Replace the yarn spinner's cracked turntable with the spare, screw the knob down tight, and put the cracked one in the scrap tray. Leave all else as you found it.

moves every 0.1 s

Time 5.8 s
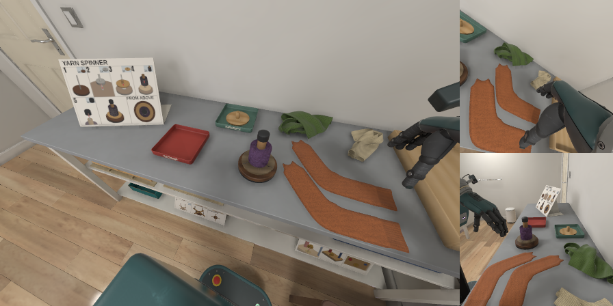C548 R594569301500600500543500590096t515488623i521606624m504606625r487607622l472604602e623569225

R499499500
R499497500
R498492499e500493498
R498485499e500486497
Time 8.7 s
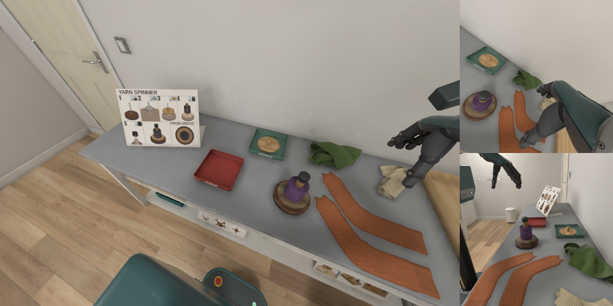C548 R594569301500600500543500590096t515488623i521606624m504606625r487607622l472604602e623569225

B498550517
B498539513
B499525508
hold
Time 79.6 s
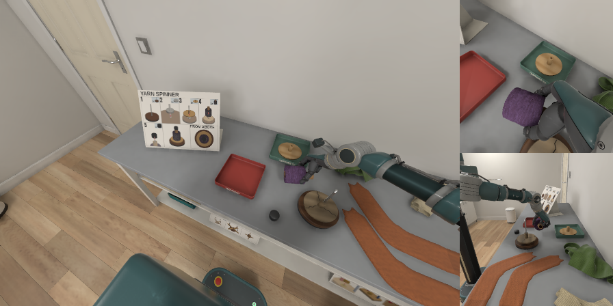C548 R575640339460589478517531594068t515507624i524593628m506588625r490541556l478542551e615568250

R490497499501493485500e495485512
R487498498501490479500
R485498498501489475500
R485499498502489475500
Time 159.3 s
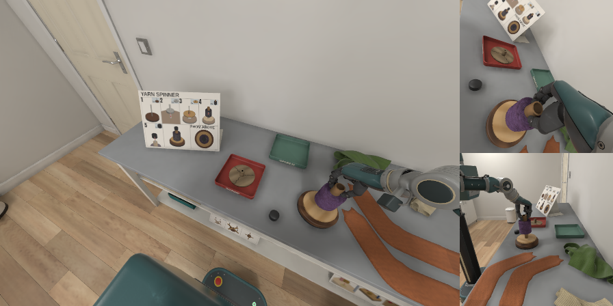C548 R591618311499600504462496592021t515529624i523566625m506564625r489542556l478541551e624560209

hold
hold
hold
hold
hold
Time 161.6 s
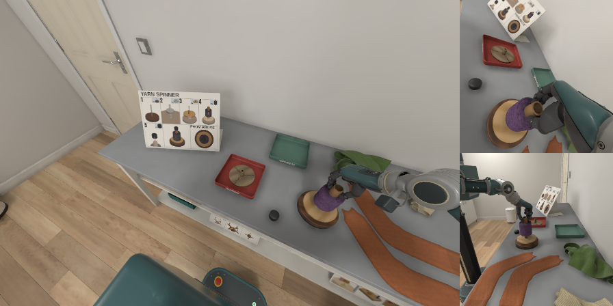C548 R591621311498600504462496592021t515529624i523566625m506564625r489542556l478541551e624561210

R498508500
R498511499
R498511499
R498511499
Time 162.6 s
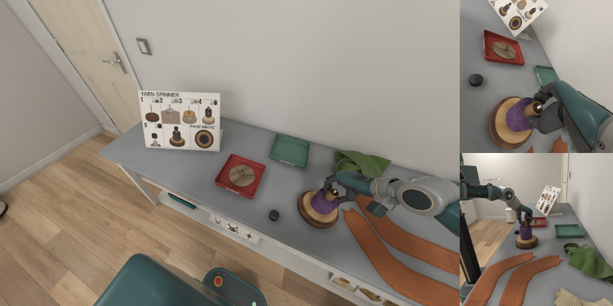C548 R591627311498600504462496592021t515529624i523566625m506564625r489542556l478541551e624563211

R499500500t501507499i500496499m500498500
Rt500499500i500499500m500499500
R498500500i500501500m500501500
R498500499500499500500t500499500i500502500m500502500
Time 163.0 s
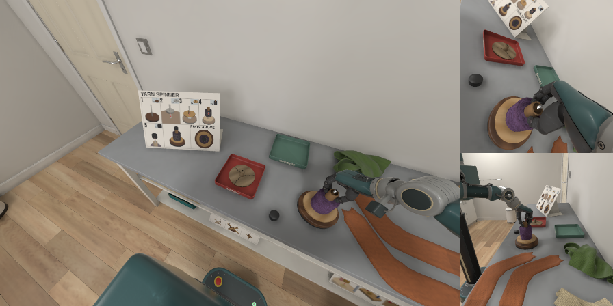C548 R591628311498600504462496592023t515527625i524566625m506564625r489542556l478541551e624563211

Rt500499500i500503500m500503500
R499500499500499500500t500497500i500503500m500503500
Rt500492500i500508500m500509500r500500503l500500502
R498498500500499500500t500487500i500513500m500514500r500499504l500499503
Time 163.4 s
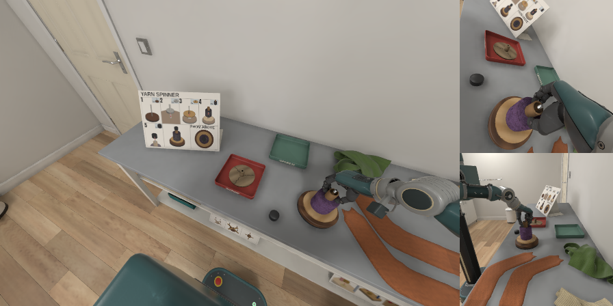C548 R591628311498600504461496592028t515525625i524570625m506567625r489542556l478541551e624563211

R498490500t500486500i500513500m500515500r501497504l501498506
R497480500500499499500t500491500i500508500r500499505
R489475498499494499500i500503500r500500504l500500503
R476478496499487500500r500500504l500500502e501493507
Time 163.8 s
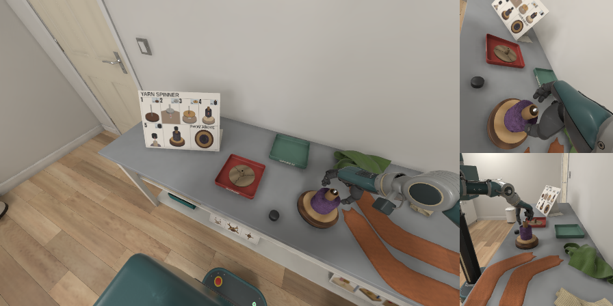C548 R589621311499600503458496590057t515511625i524583625m506583625r490541563l478540557e624561211

R460497494499478500500r500500502l500500502e501497514
R448516491499471499500r500500502l501499502
R443526490499467499500
R443526491499467499500r500500501
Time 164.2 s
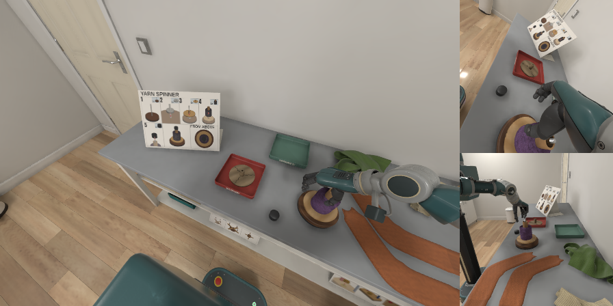C548 R574623308499600502431498573058t515510625i524583625m506584625r490541565l479539559e624562220

R443527492499467499500
R445529493500468499500e491516544
R455533494500474500500e489516540
R468535495500482500500
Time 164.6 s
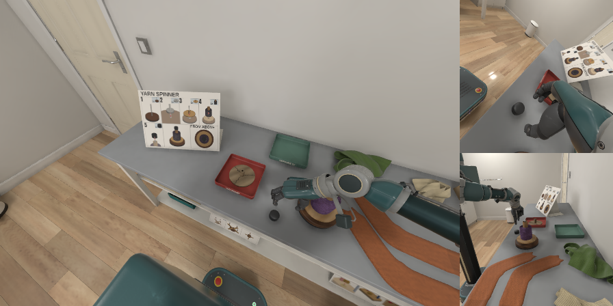C548 R550637305500600500405500531058t515511625i524583625m506584625r490540566l479539559e621568237

R482532496500491500500
R492524498
R498513499
hold
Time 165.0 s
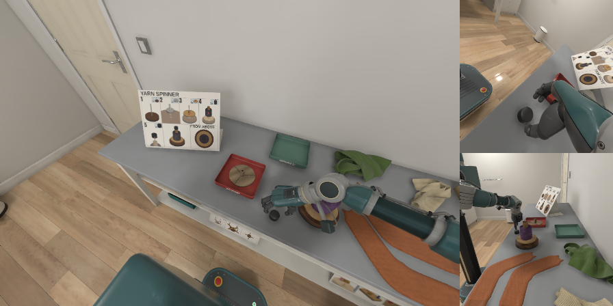C548 R545647304500600500403500523058t515511625i524583625m506584625r490540566l479539559e618573242

hold
R499500500
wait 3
R499506500t500504500i500495500m500495500
R499512500
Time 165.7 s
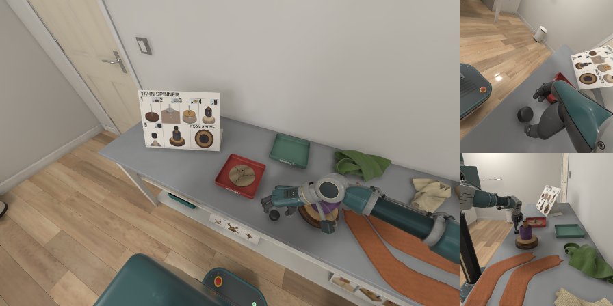C548 R546648305500600500403500524056t515511625i524582625m506583625r490540566l479539559e618574242

R499518500t500504500i500495500m500495500
R499519500t500500499i500499500m501500500
R499518500t501505500i500498500m500498500r500500499
R498514500t500501500i500499500m500499500r500500501
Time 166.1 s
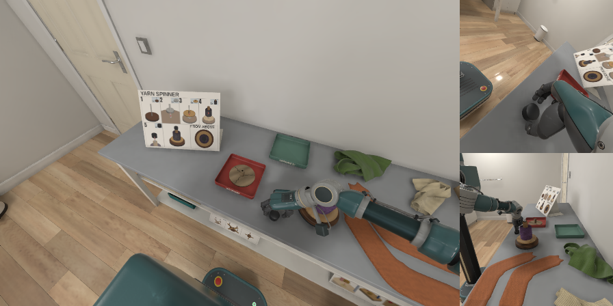C548 R546655304500600500403500524049t515514624i524578625m506579625r490540566l479539559e617578243

R498509499t500504500i500498500m500498500r500499500
Rt500499500i500499500r500500501
Ri500501500
Rt500499500i500501500
R499499500
hold
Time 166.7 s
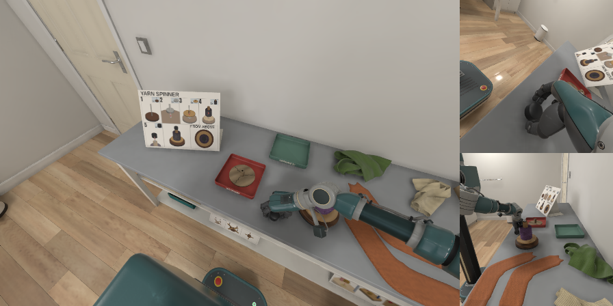C548 R545658305500600500403500524046t515516624i524577625m506577625r490540566l479539559e617579243

hold
R499499501t500505500i500495500m500495500
R499500502500499500500
Rt500505500i500495500m500495500
R499500500t500504500i500495500m500495500
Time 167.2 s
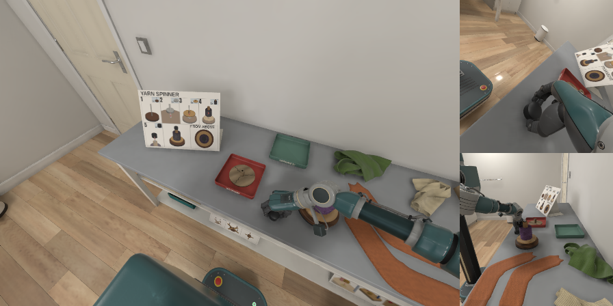C548 R546658305500600500403500523038t515520625i524573625m506573625r490540566l479539559e617580243

R500499500500499499500t500504500i500495500m500495500
Rt500504500i500495500m500495500
Rt500499500i500501500m500495500
Rt500505499i500498499m500499499r500500499
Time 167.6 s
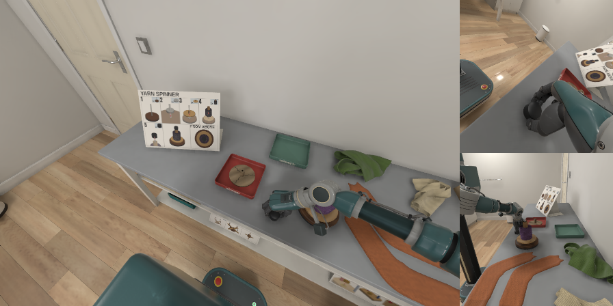C548 R546658305500600500402500522032t515521625i524570626m506568626r490540566l479539559e617579244

Rt501512497i499495498m500497498r500500498l500500498
Rt501516497i499493499m500496498r500500497
R499498499t501513497r500500497l501500497e500497501
R499491499i499493499r500500497e502493499
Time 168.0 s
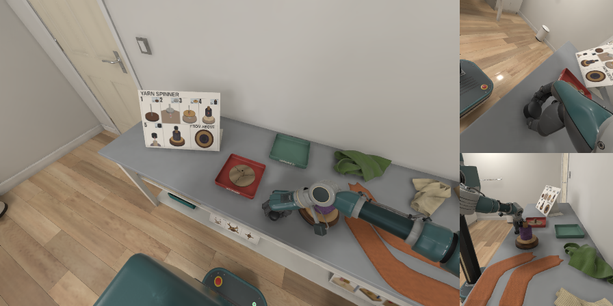C548 R546658305500600500402500522030t515524624i524570625m506568625r490540564l479539558e617579244

R499481500m500494498r500500497l501501497e503490498
R501469502t500511498r500500497e504486497
R505459503500498500500e506481494
R516455502500488500500r500500497l500500498e505481495
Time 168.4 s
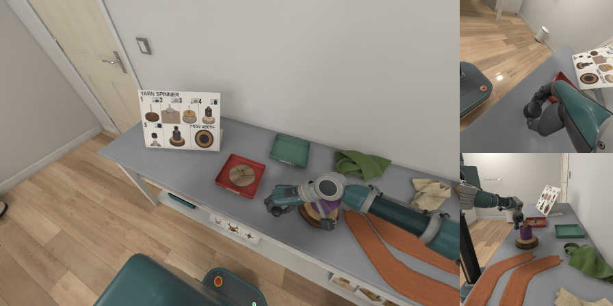C548 R547648306500600500402500522030t515524624i524570626m506568625r490540561l479540555e618573242

R528455501499476500500t501513497l500500498
R539458503499468500500t501514497i499492498r500501497l500500498
R545460505499464500500t501516496i499491498m499493498l500501498
R549463506500463500500t501517496
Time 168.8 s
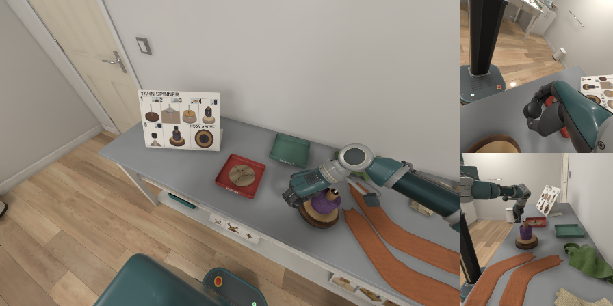C548 R559631307500600500401500488029t515524624i524569625m506567625r490541558l479540552e619567243

R550464506500463500500r499501499l500501499e494483518
R549466506499464500500i499491498l500501499
R546468506499466499500
R537475505499470499500r500502499
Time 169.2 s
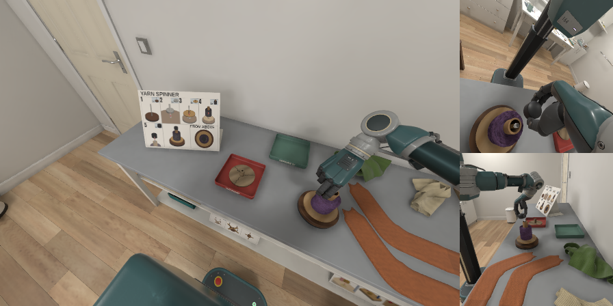C548 R582615310499600501423500437029t515524624i524569625m506567625r490542556l478542551e616561250

R528482504499476499500e491486517
R517497503499486499500e494487510
R507508501e497494505
R501509500500499499500t501514497i499492498m500494498
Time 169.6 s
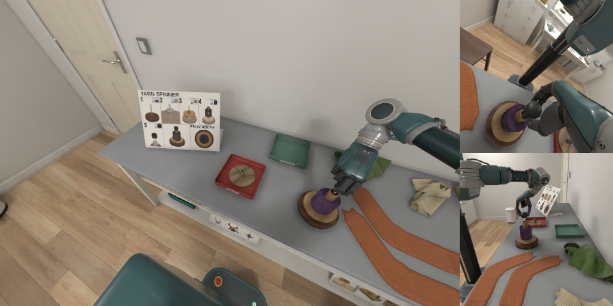C548 R590613311499600500439499421029t515524624i524569625m506567625r490543556l478542550e614557254

Rt500511497i499493498m501496498
hold
hold
R499500499t501512498
